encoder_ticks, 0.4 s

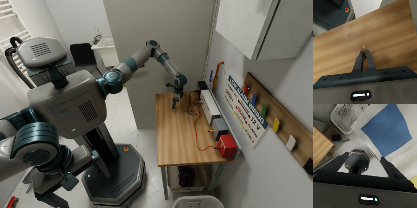R joints 115 30 -89 108 -65 95 -100, 512 -101 349, 0 0 -100, 0 -100 0, 128. L joints 69 113 -95 121 91 -74 -136, 203 611 42, -18 -9 -98, -60 80 3, 12. Torso joints 622. Base. Camera 816 -8 848, -60 44 -66, 65 76 -8
3359,2389,1030,3280,1308,3134,906,128,2835,3331,964,3421,3084,1204,498,12,622,0,0,2048

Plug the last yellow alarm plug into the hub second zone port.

3358,2389,1030,3281,1307,3133,906,128,2857,3311,1013,3438,3093,1155,762,0,623,0,0,2048
